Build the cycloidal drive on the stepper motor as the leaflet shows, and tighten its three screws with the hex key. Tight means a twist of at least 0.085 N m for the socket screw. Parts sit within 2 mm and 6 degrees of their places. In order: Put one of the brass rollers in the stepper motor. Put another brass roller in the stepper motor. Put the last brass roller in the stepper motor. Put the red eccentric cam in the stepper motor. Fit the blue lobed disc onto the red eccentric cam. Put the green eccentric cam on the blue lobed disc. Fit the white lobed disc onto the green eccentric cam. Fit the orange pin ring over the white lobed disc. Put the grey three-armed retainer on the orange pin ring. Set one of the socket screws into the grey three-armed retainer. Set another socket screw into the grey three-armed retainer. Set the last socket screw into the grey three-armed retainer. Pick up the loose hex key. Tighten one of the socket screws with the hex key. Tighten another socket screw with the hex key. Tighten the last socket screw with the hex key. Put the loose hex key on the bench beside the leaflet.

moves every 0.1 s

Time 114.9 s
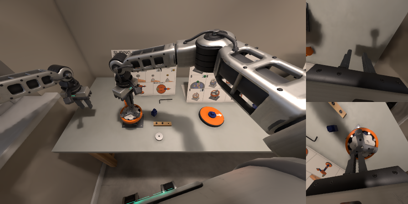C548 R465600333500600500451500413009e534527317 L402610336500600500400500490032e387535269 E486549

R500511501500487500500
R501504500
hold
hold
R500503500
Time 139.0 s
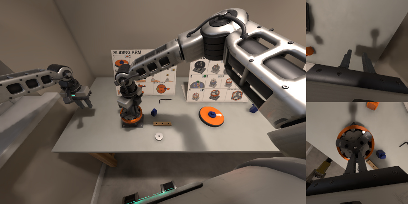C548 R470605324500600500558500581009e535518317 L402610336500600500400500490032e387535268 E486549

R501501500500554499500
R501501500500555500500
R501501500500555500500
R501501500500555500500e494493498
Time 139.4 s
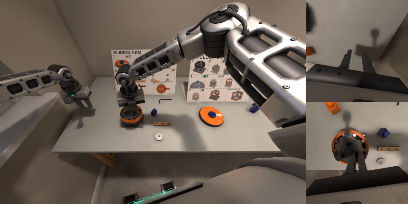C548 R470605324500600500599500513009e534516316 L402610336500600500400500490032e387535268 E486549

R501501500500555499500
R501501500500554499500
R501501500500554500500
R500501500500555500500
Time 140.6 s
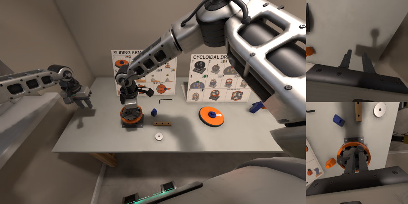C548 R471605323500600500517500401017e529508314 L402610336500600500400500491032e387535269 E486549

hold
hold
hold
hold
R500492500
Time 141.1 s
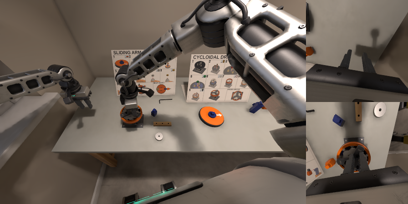C548 R471605323500600500517500401017e529509314 L402610336500600500400500491032e387535268 E486549

R502485502500500500503
R511485510500501500500
R523491520
R535501532499502500500
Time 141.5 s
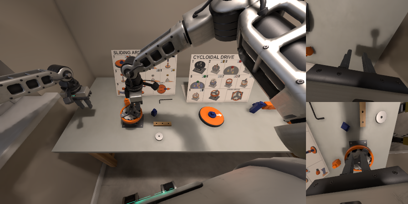C548 R478600330500600500516500401020e535506314 L402610336500600500400500490032e387535268 E486549

R543510539500503500500
R547514542
R547515542500502500504e535524506
R546515542e536533505
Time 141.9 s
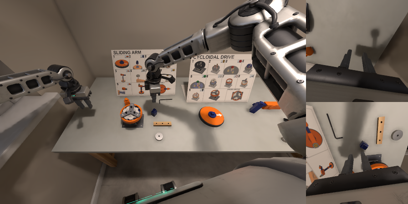C548 R495605346500600500513500401024e550512317 L402610336500600500400500491032e387535268 E486549

R547515542500502499500e529529502
R547515542501503499500e519521500
R544517540501503500504
R534526531
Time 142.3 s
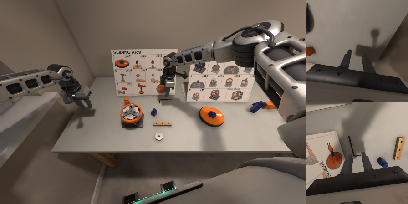C548 R515611364500600500509500400028e559523317 L402610336500600500400500491032e387535268 E486549

R523534521500502500500
R510533510
R502524503501501500500
R498512500
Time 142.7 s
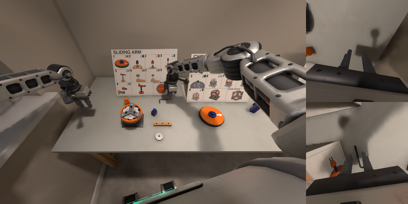C548 R522625369500600500507500400028e557534317 L402610336500600500400500490032e387535268 E486549

hold
hold
hold
R500505500
R500509500500501500500
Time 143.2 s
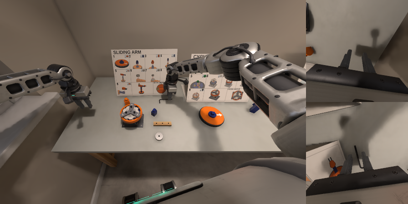C548 R522626369500600500507500400028e556535317 L402610336500600500400500490032e387535268 E486549

R500511500
R500509501
hold
R499501500
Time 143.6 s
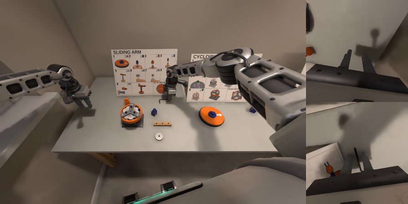C548 R522630369500600500506500400028e555538317 L402610336500600500400500490032e387535268 E486549

hold
R500500500500500500472
R500500500
hold
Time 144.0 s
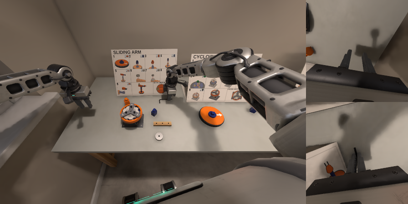C548 R522630369500600500506500400005e555538317 L402610336500600500400500491032e387535268 E486549

hold
hold
hold
R499492500500500502500 L507495499500501498500
R497483498500500504500 L516490498500501495500
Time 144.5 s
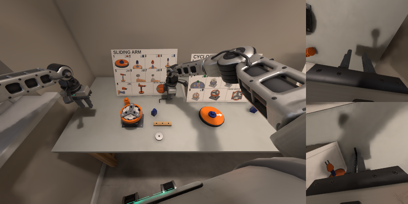C548 R521627369498600500506500400005e556537317 L404608336502600500400502491032e387535268 E486549

R489473491501501510500 L528481496500501491500
R479468480500501516500 L539475494500502487497
R468465470500501520500 L548469493500502484500
R461465462499502522500 L553466492500502483500
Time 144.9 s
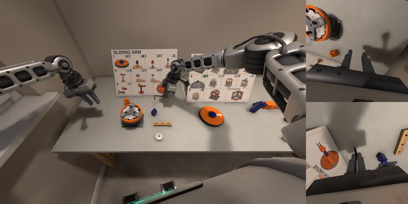C548 R510613359474597501504502400005e569528315 L422597333522598500403522494029e385533267 E486549

R458465459499502522500 L554464492500503483500
R457464459499501523500e524491490 L554464492501503482500
R457464459499501523500 L554464493501503482500
R458464459499501523500 L553465493501502482500
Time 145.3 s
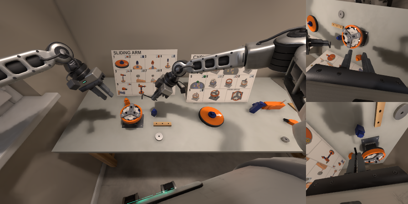C548 R494600343447585501501502400005e580523311 L443583330544590500410544498029e385532267 E486549

R462467461498501521500 L550467493500502483500
R466470466498501519500 L543470494501502485500e505499506
R474477475499501514500 L532478496501501489500
R483485484500500509500 L520486497500501493500
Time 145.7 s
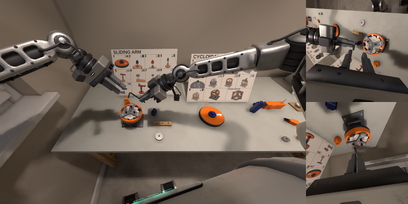C548 R479586328425566501499501400005e584523309 L463569327562578499422562501029e387531269 E486549

R492493492500500505500 L510493498
R498499497 L503498500500500499500
L500500500
hold
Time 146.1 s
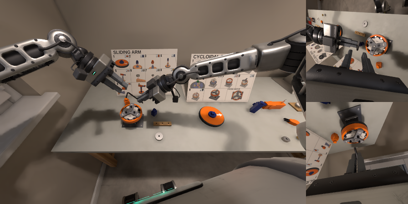C548 R478585327423564501499500400005e584523308 L464568327564577499423564501029e387531269 E486549

hold
hold
R500500501
hold
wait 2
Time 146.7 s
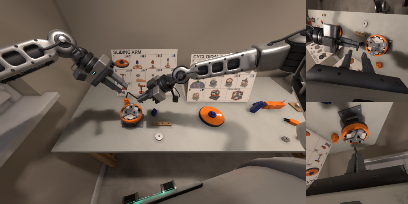C548 R478585327423564501499500400005e584523308 L464568327564577499423564501029e387531269 E486549

L504505500
L509511500
L513515500
L514516501
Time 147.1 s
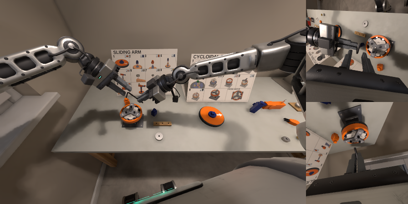C548 R478585327423564501499500400005e584523308 L468573327564577499423564501029e389533270 E486549

L512515501
L510513500
L506507500
L502502500
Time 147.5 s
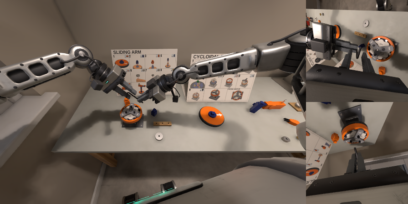C548 R478585327423564501499500400005e584523308 L472578327564577499423564501029e391536272 E486549

hold
L500500500500500500471
hold
hold
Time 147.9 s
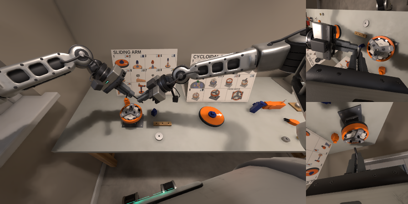C548 R478585327423564501499500400005e584523308 L472578327564577499423564501005e391536272 E486549

hold
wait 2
R500500500500500500523
hold
hold
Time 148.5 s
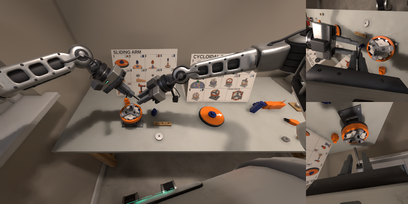C548 R478585327423564501499500400028e584523308 L472578327564577499423564501005e391536272 E486549

hold
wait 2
R506495500
R514490500
R528490502
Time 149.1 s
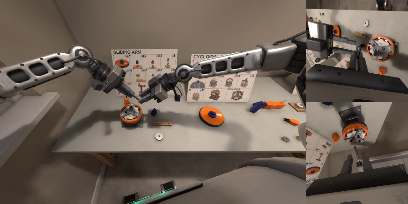C548 R481583327423564501498500400028e588523306 L472578327564577499423564501005e391536272 E486549

R539492503 L500500500500499500500
R545495504 L500500500495494501500
R544497504 L500500499489486503500
R534499503 L500501499481475506500
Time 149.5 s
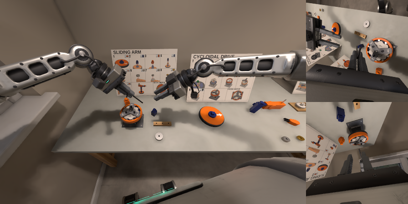C548 R499580329423564501498500400028e602526294 L472578327562578499422562488005e391534272 E486549

R522499502 L500502498475466507500e504482505
R511500502 L499501499473461508500
L499501499472458508500
R500501500 L500502498473457509500
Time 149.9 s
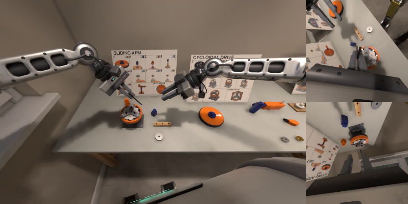C548 R505581329423564501499500400028e605527291 L472579327553585500442536427005e393528275 E486549

L500501498475456509500e509478506
L499501498477455509500
L499501498478454508500
L499501499479453508500
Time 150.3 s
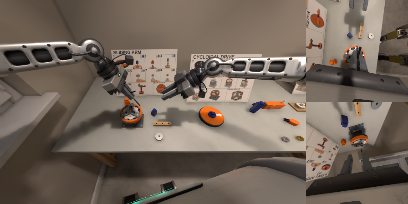C548 R505580329423564501499500400028e605527290 L471579326541591500501500400005e397518277 E486549

L500501499480453509500e514478505
L500501498482453509500
L500501498484452509500
L499501498486451509500
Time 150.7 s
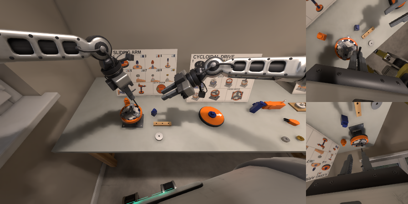C548 R505580329423564501499500400028e605527290 L471580325531595499560480422005e403509279 E486549

L499501498487451509500
L500501498489450508500e519478502
L500500499491450509500
L500500498492450509500
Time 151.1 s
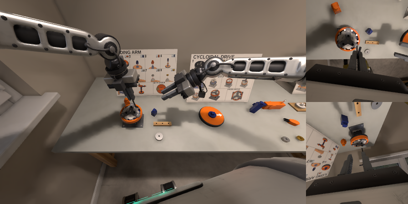C548 R505580329423564501499500400028e605527290 L471580324516599500599484497005e411500280 E486549

L499501498494450508500
L499500499496451508500
L499500498497454508500
L500500499498463506500
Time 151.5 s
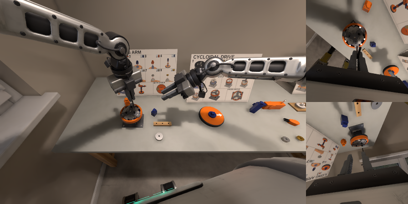C548 R505580329423564501499500400028e605527290 L471580324504600500576497565005e421493280 E486549

L500500500499475504500
L499500500500487502500
hold
hold
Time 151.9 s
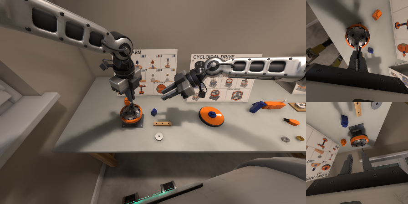C548 R505580329423564501499500400028e605527290 L471581323500600500558500581005e424491280 E486549

hold
L501505500500499500500
L500510499500498500500
L500513499500497500500
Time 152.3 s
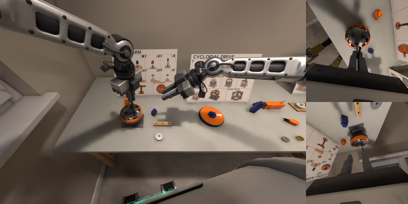C548 R505580329423564501499500400028e605527290 L471583323500600500557500582005e425492280 E486549

L500513499500497501500
L500510500e499508504
L500506501500499500500e495508503
L500503500e497505502
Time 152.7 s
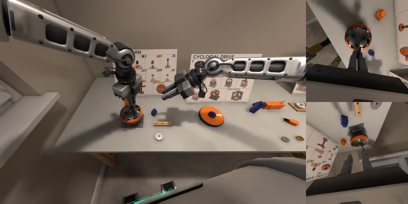C548 R505580329423564501499500400028e605527290 L471587323499600500555500584005e425495282 E486549

L500502500
L500502500
L500503500
L500503500
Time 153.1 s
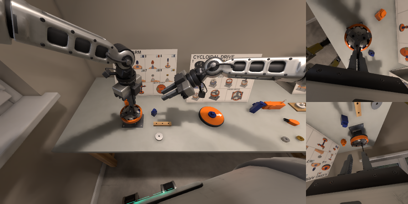C548 R505581329423564501499500400028e605527290 L471588323499600500554500584005e425496282 E486549

L500502499
L500501500
hold
hold
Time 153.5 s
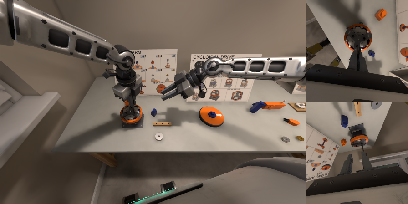C548 R505581329423564501499500400028e605527291 L471589323499600500554500584005e425496283 E486549

L500500500500522500500
L500501499500545500500
L500501499500553500500
L500501500500553499500
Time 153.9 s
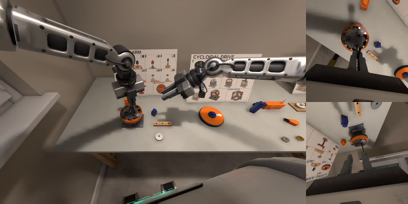C548 R505580329423564501499500400028e605527291 L471589323499600501593500536005e422499283 E486549

L500501500499553499500
L500501500499553500500
L500501500500553500500
L500501500500553499500e493508500
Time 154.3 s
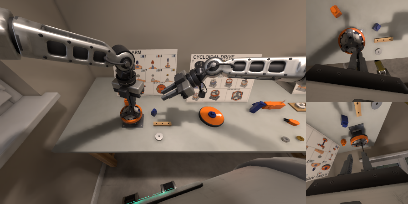C548 R505580329423564501499500400028e605527291 L470589323500600500591501458005e418504284 E486549

L500501500500553499500
L500501500500553500500
L500501500500554500500
L500501500499554499500
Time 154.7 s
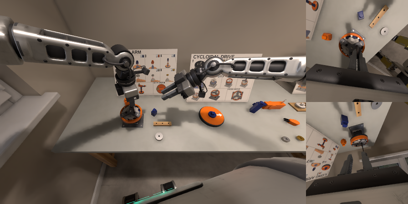C548 R505580329423564501499500400028e605527290 L470588323500600501532501405005e415508284 E486549

L500501500499553499500e496508501
L500501500500553500500
L501501500500553500500
L501501500499553500500
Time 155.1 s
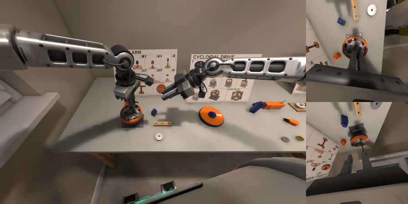C548 R505581329423564501499500400028e605527291 L470589323500600500454500411005e414511285 E486549

L501501500499553499500
L500501500499554499500e498505500
L500500500500554500500
L501500500500553500500
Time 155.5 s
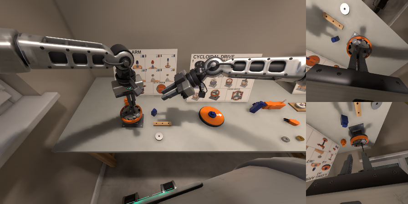C548 R505580329423564501499500400028e605527290 L470589323500600500404500472005e413514285 E486549

L501500500500553500500
L501500500500553500500
L501501500500553500500
L501500500499550500500e499503500
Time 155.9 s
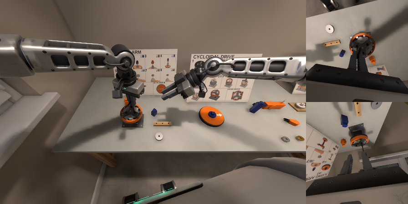C548 R505580329423564501499500400028e605527290 L471589323499600500413499549005e412517285 E486549

L500500500499531499500
L500498500500511499500
L500496500
L501495500500496500500
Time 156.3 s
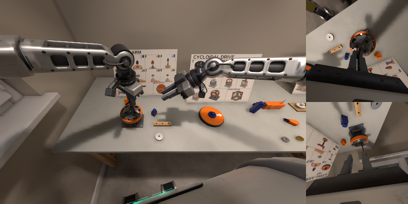C548 R505581329423564501499500400028e605527290 L471588323500600500423500564005e412517285 E486549

L500496500500477500500
L500499500500457500500
L499500500500448500500e503492500
L500500500500447500500
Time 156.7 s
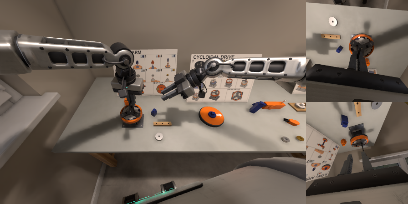C548 R505581329423564501499500400028e606527290 L471588323500600500401500516005e412515285 E486549

L500500500500446500500
L500501500500446500500
L499500500500446500500
L499499499500446500500
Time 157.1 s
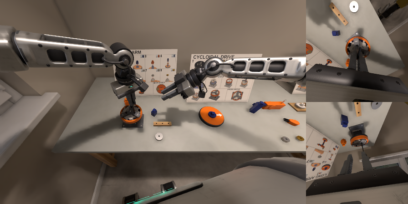C548 R505580329423564501499500400028e605527290 L470587323500600500427500432005e413513285 E486549

L500500499500446500500e503491499
L500500500500446500500
L500500500500446500500
L500500500500446500500
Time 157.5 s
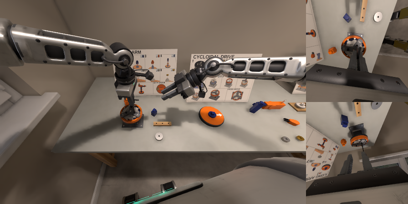C548 R505580329423564501499500400028e605527290 L470587323500600500500500400005e414509284 E486549

L500500499500446500500
L500499500500446500500e505489499
L500500500500446500500
L500500500500446500500
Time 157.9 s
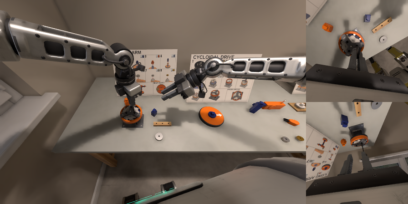C548 R505581329423564501499500400028e605527291 L470588323500600500573500432005e416506284 E486549

L500500499500446500500
L501499500500446500500
L501500500500446500500e511488499
L500500500500446500500
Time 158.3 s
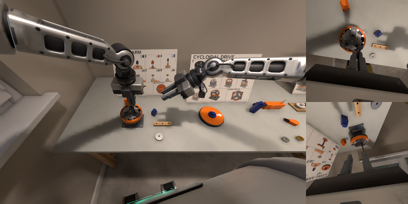C548 R505581329423564501499500400028e605527290 L471587323500600500600500506005e419501283 E486549

L500500500500446500500
L500500500500446500500
L500500501500446501500
L500499500500446501500
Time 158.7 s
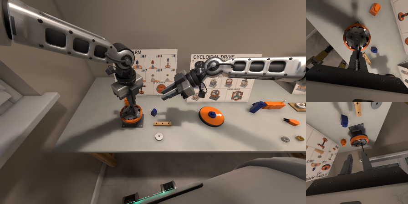C548 R505580329423564501499500400028e605527290 L471587323499600500564500577005e423497282 E486549

L500499500500446500500e507494499
L500500500500450500500
L500501501500469500500
L501500500500489500500
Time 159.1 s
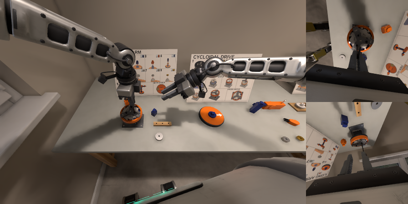C548 R505580329423564501499500400028e605527290 L471587323499600500512500599005e426494282 E486549

L500500499
hold
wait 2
L499501501
L499502501
